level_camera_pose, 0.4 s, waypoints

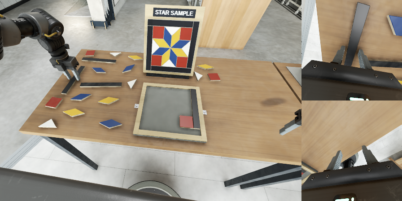R 492 437 188, -1 100 0, 86 0 -52, 62. L -421 504 555, 0 100 0, 99 0 -15, 42. Base. Head 8 52. Camera 523, 0 79 62, 100 0 0
R623609297499600500586500448062 L395626389500600500599500485042 B500500500 E500500

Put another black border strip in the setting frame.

L395627389500600500599500485042
